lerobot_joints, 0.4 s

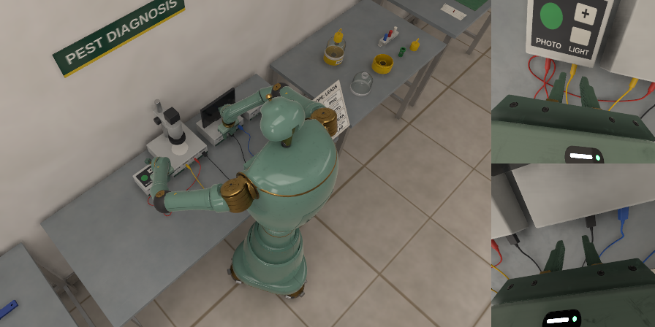R joints 75 16 -113 65 97 -64 75, 514 -122 97, 11 0 -99, 0 -100 0, 34. L joints 62 41 -90 72 83 -64 56, 525 305 95, 21 0 -98, 0 -100 0, 28. Torso joints 476. Base. Camera -466 666 1854, 38 -36 -85, -68 -73 0
{"right_j1.pos": 75.3, "right_j2.pos": 15.8, "right_j3.pos": -113.2, "right_j4.pos": 65.1, "right_j5.pos": 96.9, "right_j6.pos": -64.5, "right_j7.pos": 74.8, "right_grip.pos": 31, "left_j1.pos": 62.3, "left_j2.pos": 41.3, "left_j3.pos": -90.2, "left_j4.pos": 71.7, "left_j5.pos": 83.0, "left_j6.pos": -64.1, "left_j7.pos": 55.9, "left_grip.pos": 25, "t1.pos": 476.4, "forward.pos": 0.0, "left.pos": 0.0, "turn_left.pos": 0.0}

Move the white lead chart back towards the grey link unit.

{"right_j1.pos": 75.2, "right_j2.pos": 16.2, "right_j3.pos": -113.1, "right_j4.pos": 65.3, "right_j5.pos": 96.8, "right_j6.pos": -64.2, "right_j7.pos": 74.5, "right_grip.pos": 31, "left_j1.pos": 62.4, "left_j2.pos": 41.2, "left_j3.pos": -90.3, "left_j4.pos": 72.2, "left_j5.pos": 82.8, "left_j6.pos": -64.6, "left_j7.pos": 56.7, "left_grip.pos": 25, "t1.pos": 476.4, "forward.pos": 0.0, "left.pos": -15.8, "turn_left.pos": 0.0}
